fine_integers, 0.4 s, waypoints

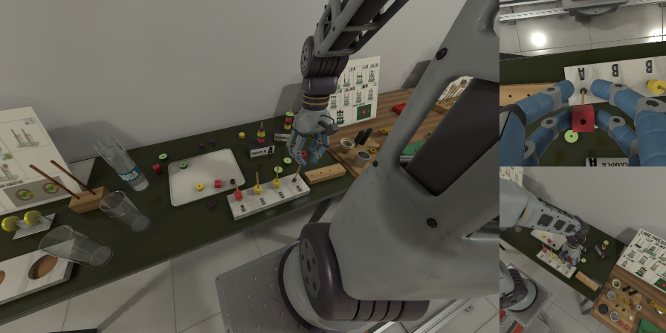R 573 -120 165, -20 2 -98, 8 100 0, 16, tips 18 -16 146, 18 16 146, -18 17 147, -18 -17 147. Base. Head -21 48. Camera 305 162 519, 62 -24 -75, -36 -93 0
57288,-12037,16544,-1228,-29347,-194,1567,1842,-1567,14639,1842,1600,14649,-1842,1716,14705,-1842,-1709,14690,0,0,0,-3695,8444

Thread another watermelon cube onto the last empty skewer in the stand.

56533,-12115,15647,-1217,-29519,-501,1585,1842,-1572,14629,1842,1629,14659,-1842,523,14214,-1842,-509,14289,1,10,0,-3689,8444
